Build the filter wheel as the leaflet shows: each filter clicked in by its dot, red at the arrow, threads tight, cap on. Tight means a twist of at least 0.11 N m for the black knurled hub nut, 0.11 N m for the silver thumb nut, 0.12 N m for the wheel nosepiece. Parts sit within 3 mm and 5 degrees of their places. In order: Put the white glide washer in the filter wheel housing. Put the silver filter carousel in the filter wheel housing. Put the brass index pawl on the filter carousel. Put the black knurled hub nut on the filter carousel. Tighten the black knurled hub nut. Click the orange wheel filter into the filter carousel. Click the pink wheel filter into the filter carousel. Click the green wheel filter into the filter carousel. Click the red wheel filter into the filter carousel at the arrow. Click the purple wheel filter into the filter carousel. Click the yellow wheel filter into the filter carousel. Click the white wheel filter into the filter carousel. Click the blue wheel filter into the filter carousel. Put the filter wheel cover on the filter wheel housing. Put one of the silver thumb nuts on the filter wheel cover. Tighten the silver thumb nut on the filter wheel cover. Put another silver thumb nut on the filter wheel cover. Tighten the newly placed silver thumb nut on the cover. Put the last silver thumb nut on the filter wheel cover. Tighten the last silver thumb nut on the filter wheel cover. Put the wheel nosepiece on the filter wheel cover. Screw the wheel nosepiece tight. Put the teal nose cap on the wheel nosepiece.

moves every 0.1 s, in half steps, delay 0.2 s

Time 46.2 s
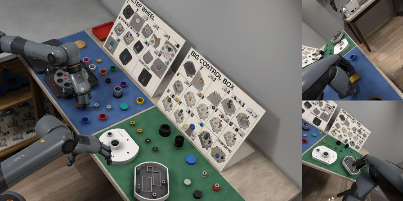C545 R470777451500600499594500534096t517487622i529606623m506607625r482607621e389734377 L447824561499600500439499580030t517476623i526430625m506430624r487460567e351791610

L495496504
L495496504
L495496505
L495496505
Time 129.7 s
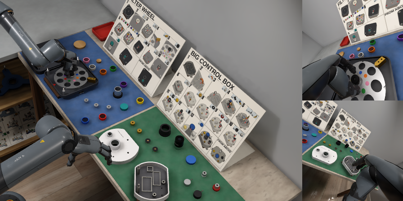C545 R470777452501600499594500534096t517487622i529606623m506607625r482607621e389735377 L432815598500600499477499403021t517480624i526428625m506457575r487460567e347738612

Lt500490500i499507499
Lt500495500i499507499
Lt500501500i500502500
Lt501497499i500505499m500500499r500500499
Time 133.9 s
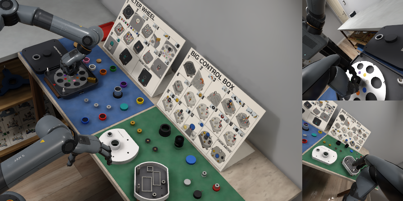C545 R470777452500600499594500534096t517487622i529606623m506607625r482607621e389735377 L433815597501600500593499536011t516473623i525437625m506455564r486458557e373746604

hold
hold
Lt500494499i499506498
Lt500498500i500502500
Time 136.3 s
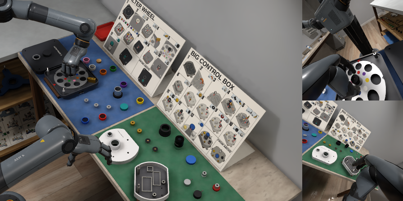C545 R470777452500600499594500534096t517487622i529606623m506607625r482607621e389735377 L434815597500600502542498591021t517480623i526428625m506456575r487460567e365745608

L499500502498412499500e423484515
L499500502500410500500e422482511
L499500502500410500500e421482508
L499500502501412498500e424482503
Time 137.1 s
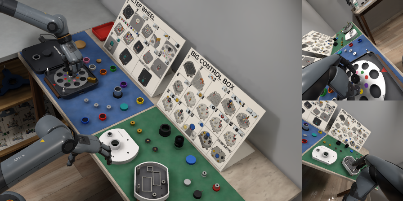C545 R470777452500600499594500534096t517487622i529606623m506607625r482607621e389735377 L434815599498600501421498562021t517480623i526428625m506456575r487460567e334738613

L499500496501434498500
L499500496501436498500
L497500497501430498500
L496500499502422499500
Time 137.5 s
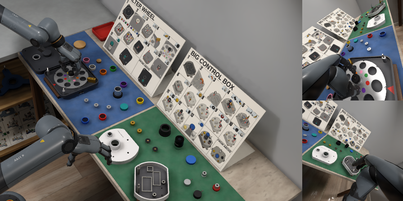C545 R470777452500600499594500534096t517487622i529606623m506607625r482607621e389735377 L433815599498600500401498513021t517480623i526428625m506456575r487460567e326739613

L498500499500416500500
L499500498499412498500e544490502
L499500498501418498500e556486499
L499498498502428499500
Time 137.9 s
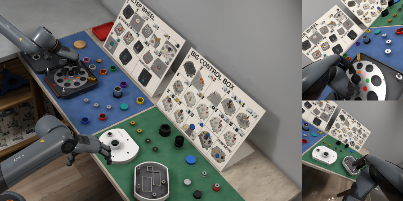C545 R470777452501600499594500534096t517487622i529606623m506607625r482607621e389735377 L432815599498600499410498457021t517480623i526428625m506456575r487460567e327740613

L498500499501444502500
L498500499501462502500
L498500499501478502500
hold
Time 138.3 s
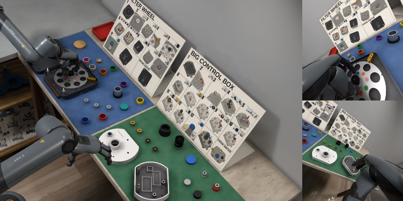C545 R470777451500600499594500534096t517487622i529606623m506607625r482607621e389735377 L432815598500600499444499417021t517480623i526428625m506456575r487460567e338738613

L500500500500498500500
L500500500
hold
Lt500495500i500506500
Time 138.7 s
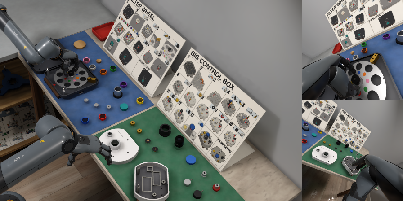C545 R470777452501600499594500534096t517487622i529606623m506607625r482607621e389735377 L432815598500600499453499412021t517480623i526428625m506456575r487460567e341737613

Lt500489500
Li500506500
Lt500499500i500506500
Lt501499499i500504499
Lt501494498i500507497m500500497r500500497
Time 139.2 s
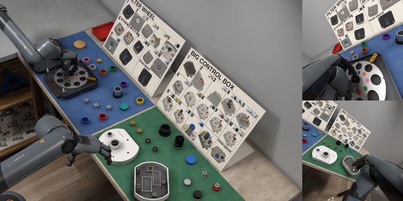C545 R470777451501600499594500534096t517487622i529606623m506607625r482607621e389735377 L432815598500600499452499412011t517473624i525434625m506456575r487460567e341737613

hold
Lt500496499i500502499m500500497r500500497
L500498500500504500500m500500497r500500497
L500500500500510500500m500500497r500500497
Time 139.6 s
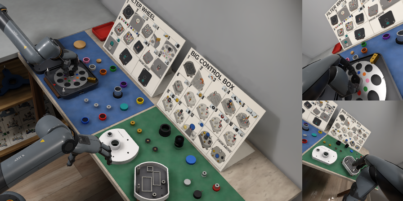C545 R470777452500600499594500534096t517487622i529606623m506607625r482607621e389735377 L432815598499600499453499412011t517473623i525436624m506456572r487460564e341737613

L500500500500516500500m500500497r500499498
L500498500500526500500
L502500501500534500500
L502500499500542500500
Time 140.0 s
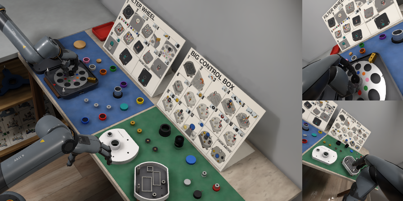C545 R470777452500600499594500534096t517487622i529606623m506607625r482607621e389735377 L432815598499600499444499417011t517474623i525435624m506456568r487459561e339738613

L500500500500546500500
L501500502500546500500t500495499i500504499r500500499
L501500502499546498500t500494499i500506499m500500499r500499498
L502500501498546499500t500495499i500504499m500499498
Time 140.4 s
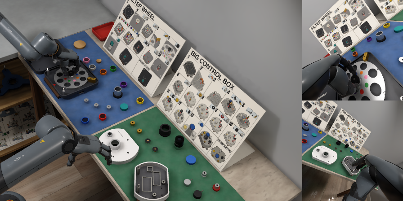C545 R470777451500600499594500534096t517487622i529606623m506607625r482607621e389735377 L432815598499600500421499438011t517473623i525435624m506456568r487459561e332739613

L501500502498546501500i500505499
L501500502500546500500t500493499i500506499m500500498r500500499
L502500501500546500500t500495499i500505499m500500498r500500498
L502500501500546500500t499497499i500503499m500500499r500500499
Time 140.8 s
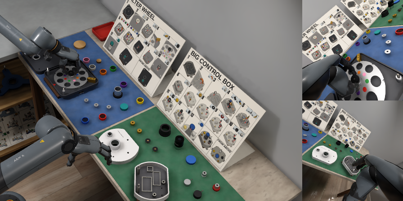C545 R470777451500600499594500534096t517487622i529606623m506607625r482607621e389735377 L433815598499600500405499469011t517473623i525435625m506455566r487458559e326740613

L502500499500546500500t499496499i500504499m500500501r500500501e501490496
L502500499500546500500t499497499i500503499e507488496
L502498499500546500500m500500502
L500498500500546500500t500496499i500504499
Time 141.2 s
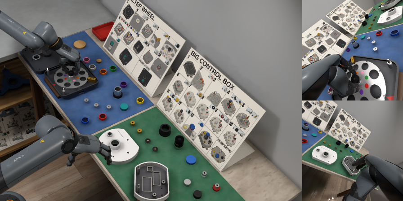C545 R470777452501600499594500534096t517487622i529606623m506607625r482607621e389735377 L433815598499600500400499503011t517473623i525435625m506456565r487458558e324739613

L500500500500546500500i500503499
L500500500501548502500r500501501
L501500498501548502500t500497500
L501498496498548501500i500505499
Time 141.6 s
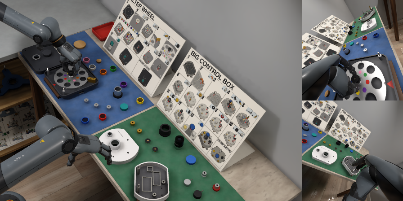C545 R470777452501600499594500534096t517487622i529606623m506607625r482607621e389735377 L433815599499600501407499536011t517473623i525435625m506455567r487458559e327738612

L501498498498546501500
L501500498500546500500t500496499
L499502498500546500500i500503499
L499502498500546500500
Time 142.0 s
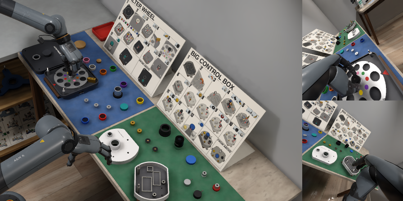C545 R470777452501600499594500534096t517487622i529606623m506607625r482607621e389735377 L434815598499600501425499566012t517474623i525436625m506455567r487459560e334738613

L501500498500548500500e543502498
L501500498501546502500i500504499
L501500498501546502500t500494499i500505499r500499499
L499500498500546500500t500493499i500506499m500500498r500499498
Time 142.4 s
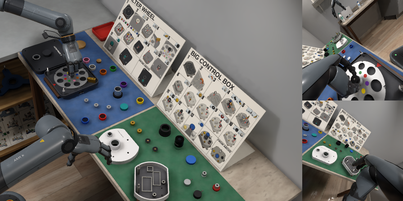C545 R470777452501600499594500534096t517487622i529606623m506607625r482607621e389735377 L434815598500600501453499588012t517474623i525436624m506455567r487459560e342739613

L499500498500546500500t500492498i500507498
L499500498500546500500t500491498i500508498m500500498r500499498
L501500498500546500500t500490498e545506490
L502502499502546501500t499490498m500500499e544504488
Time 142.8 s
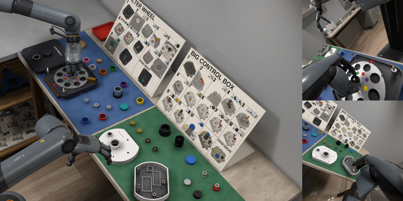C545 R470777452501600499594500534096t517487622i529606623m506607625r482607621e389735377 L434815598500600501486499599011t517473623i525436624m506455565r487458558e350742612

L502502499502540501500e537504490
L499502498502528499500e525504493
L499502498500518500500
L498500501501516502500
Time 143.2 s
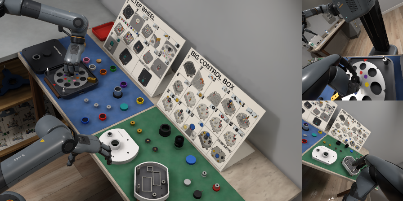C545 R470777452501600499594500534096t517487622i529606623m506607625r482607621e389734377 L434815597501600501516499599011t517473623i525436625m506455564r486457557e358743610

L500500500502516501500
L501502498502516499500
L501500498500514500500
L500500500500514500500
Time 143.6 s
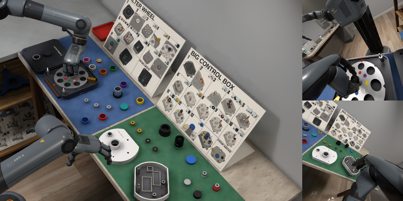C545 R470777452501600499594500534096t517487622i529606623m506607625r482607621e389735377 L434815597500600501528499596011t517473623i525436625m506455564r486457557e361744609

L499502498500516500500
L500500500500500500500
hold
hold
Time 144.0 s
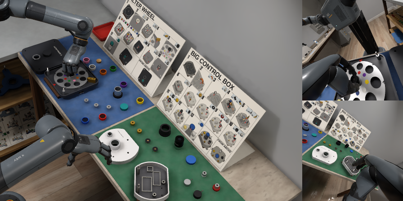C545 R470777452501600499594500534096t517487622i529606623m506607625r482607621e389735377 L434815597501600500538499593011t517473623i525437625m506455564r486457557e364744609

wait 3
Lt500486496i499513496
Lt501482494i499516494
Lt501480494i499518493
hold
hold
L501498498500508500500
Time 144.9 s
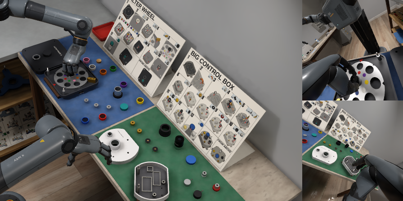C545 R470777452501600499594500534096t517487622i529606623m506607625r482607621e389735377 L434815598501600500535499594009t516472623i525437624m506455564r486457557e363744609

L501498496500516500500
L501500496500518500500
L501500498500520500500
L501500498500520500500
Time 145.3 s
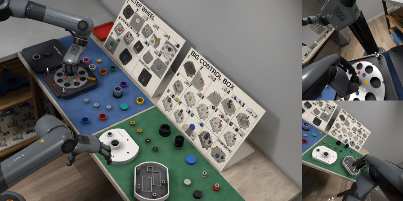C545 R470777452501600499594500534096t517487622i529606623m506607625r482607621e389735377 L434815597501600500539499592009t516472623i525437624m506455564r486457557e364745609

L501500498500520500500
L499500498500520500500
L499498498500520500500
L500498500502520499500e514496492
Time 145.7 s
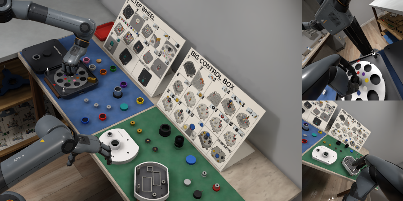C545 R470777452501600499594500534096t517487622i529606623m506607625r482607621e389735377 L434815597501600500552500586009t516472623i525437624m506455564r486457557e366746608

L501498498502520499500e514494492
L501498498500520500500
L501500498500520500500
L499500498500520500500
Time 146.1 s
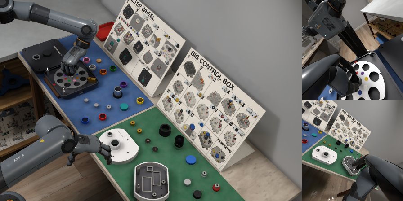C545 R470777452501600499594500534096t517487622i529606623m506607625r482607621e389735377 L434815597501600501563499577009t516472623i525437624m506455564r486457557e369745606

L498498501500518500500
L500500500500518500500
L500500500500520500500
L500498500500520500500
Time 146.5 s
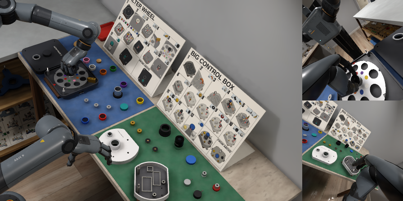C545 R470777451500600499594500534096t517487622i529606623m506607625r482607621e389735377 L434815597501600500573499568009t516472623i525437624m506455564r486457557e371746606

L500500500502520499500
L500500500502520499500
L498500501500518500500
L499500498500514500500
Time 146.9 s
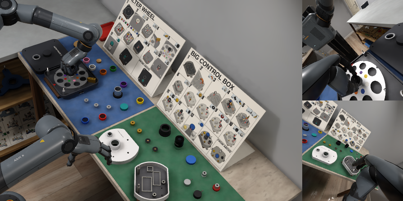C545 R470777451500600499594500534096t517487622i529606623m506607625r482607621e389735377 L434815597501600500582499557009t516472623i525437624m506455564r486457557e372746605

L499500498500510500500
L499500498500508500500e505494495
L499500498500506500500
L499498498500506500500
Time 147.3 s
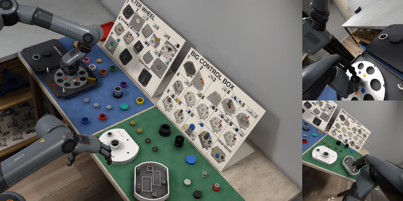C545 R470777452501600499594500534096t517487622i529606623m506607625r482607621e389735377 L434815597501600500588499548009t516472623i525437624m506455564r486457557e373747604

L499498498500508500500
L499500498500512500500
L499500498500516500500
L499500498500520500500t503481494
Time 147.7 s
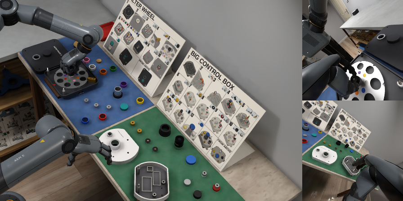C545 R470777452500600499594500534096t517487622i529606623m506607625r482607621e389735377 L434815597501600500590499544009t516472623i525437624m506455564r486457557e373746604

L500500500500520500500
L500500500500520500500
L500500500502520499500
L499500498502518499500
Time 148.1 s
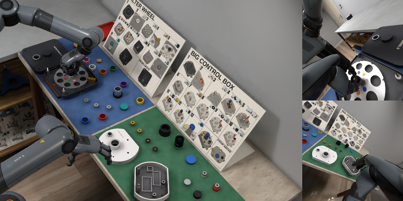C545 R470777452501600499594500534096t517487622i529606623m506607625r482607621e389735377 L434815597501600499595499532009t517472623i525437624m506455564r486457557e374746603

L498500499500518500500
L498500499500520500500
L500500500500520500500
L499500498500518500500e503494497
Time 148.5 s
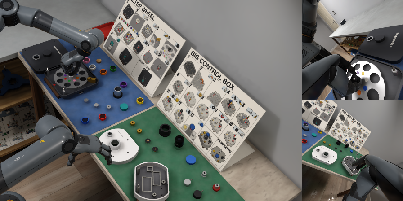C545 R470777452500600499594500534096t517487622i529606623m506607625r482607621e389735377 L433815597501600500598499519010t518472623i525437624m506455564r486457557e374746603

L499500498500518500500e503492497
L497500497500520500500
L497500497500518500500
L497500497500512500500t499481494
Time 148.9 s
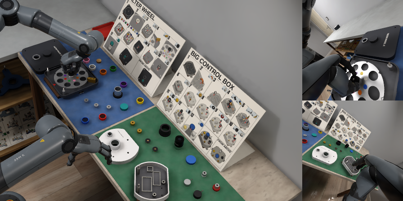C545 R470777452500600499594500534096t517487622i529606623m506607625r482607621e389735377 L433815597501600500600499505009t518472623i525437624m506455564r486457557e374745603

hold
hold
hold
L499498498500500500500
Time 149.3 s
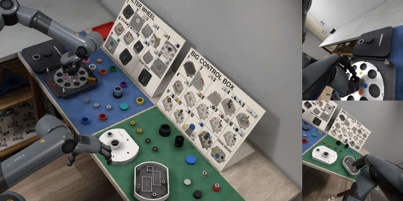C545 R470777452500600499594500534096t517487622i529606623m506607625r482607621e389735377 L433815597501600500600499496009t518472623i525437624m506455564r486457557e374745603

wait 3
Lt500484495i499514495
Lt500493498i500506498
Lt500501500i500499500
Lt500501500i500499500
Lt500501500i500499500
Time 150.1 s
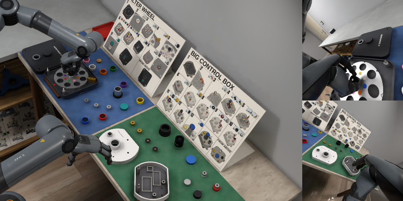C545 R470777452500600499594500534096t517487622i529606623m506607625r482607621e389735377 L434815598501600500600499496009t517472623i525438624m506455564r486457557e374745603

Lt500502500i500498500
Lt500504500i501496500m500500501
Lt500506500i501493500m500501505r500502504
Lt500504500m500501507r500503506
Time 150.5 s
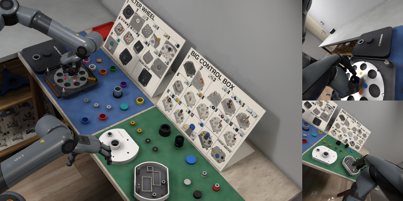C545 R470777452501600499594500534096t517487622i529606623m506607625r482607621e389735377 L433815597501600500600499496013t517474623i525435624m506455564r486457557e374745603

Lm500501507r500502507
Lm500500505r500501505
L499500498500490500500m500499504r500500504
L501500496500478500500
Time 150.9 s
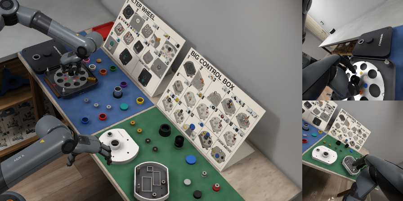C545 R470777451500600499594500534096t517487622i529606623m506607625r482607621e389735377 L433815597501600500600499496020t517479623i526428624m506457571r487460563e374745603

L501500498500460500500
L502500499498444501500
L502500501498430501500e495502504
L502500501500418500500e486498508
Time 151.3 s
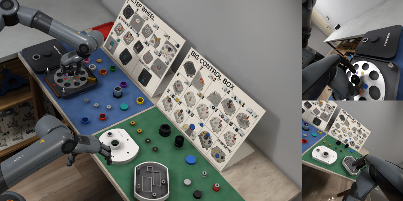C545 R470777451501600499594500534096t517487622i529606623m506607625r482607621e389735377 L434815597501600500599499513021t517479623i526428624m506456575r487460567e374746603

L502500499500412500500e473498516
L502500499500410500500e463496523
L501500502500410500500e453492526
L501500502498410499500e442488524
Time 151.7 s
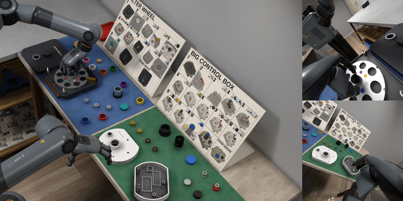C545 R470777451500600499594500534096t517487622i529606623m506607625r482607621e389735377 L434815597501600501575499566021t517479623i526428624m506456575r487460567e371746605

L501500502498412499500e432488525
L501498502499410498500e425484523
L499500502499410498500e422480518
L499500502499410498500
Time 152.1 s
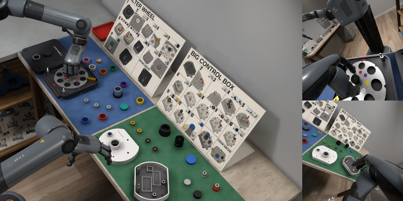C545 R470777452500600499594500534096t517487622i529606623m506607625r482607621e389735377 L434815597500600501517499598021t517479623i526428624m506456575r487460567e360744610

L499498502499412498500
L497500503500412500500
L497500503502414499500
L497498503501418498500e437484497
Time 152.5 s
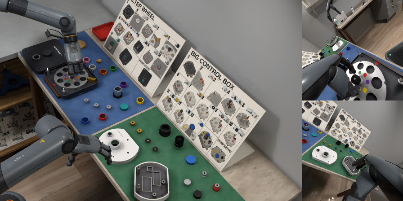C545 R470777452500600499594500534096t517487622i529606623m506607625r482607621e389735377 L434815598499600501452499588021t517479623i526428624m506456575r487460567e343740613

L498498501501424498500
L498500499501432498500
L497502497501434498500
L499500496501436498500
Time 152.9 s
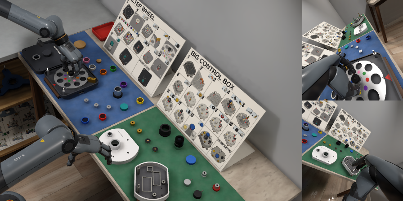C545 R470777452501600499594500534096t517487622i529606623m506607625r482607621e389735377 L433815599498600501410498543021t517479623i526428624m506456575r487460567e330737613

L499500496501440498500
L499500498501452498500
L499498498499466498500
L500498500499482498500
